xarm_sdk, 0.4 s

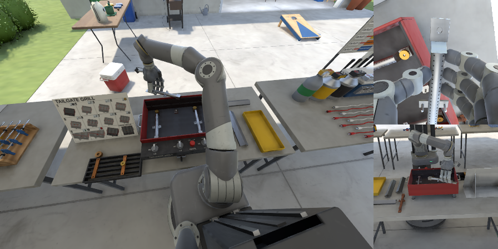R 719 165 208, 1 -2 -100, 86 -52 2, 15, tips 0 -18 173, 30 21 177, 0 20 177, -30 19 177. Base. Head -15 55. Camera 11 138 772, 55 -15 -82, -26 -97 0
arm.set_servo_cartesian([719.4, 164.7, 208.1, 178.9, 0.4, 58.9])
arm.set_gripper_position(81)
arm.move_thumb(0.0, -18.1, 173.0)
arm.move_index(30.3, 20.5, 176.9)
arm.move_middle(0.0, 19.8, 177.1)
arm.move_ring(-30.3, 19.0, 176.8)
base.move(0.0, 0.0, 0.0)
head.move(-15.0, 55.0)

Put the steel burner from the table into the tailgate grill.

arm.set_servo_cartesian([682.7, 139.8, 210.2, 178.5, 0.5, 42.3])
arm.set_gripper_position(0)
arm.move_thumb(0.0, 7.3, 160.7)
arm.move_index(30.3, 3.9, 170.8)
arm.move_middle(0.0, 3.2, 170.8)
arm.move_ring(-30.3, 3.6, 170.9)
head.move(-15.2, 55.0)
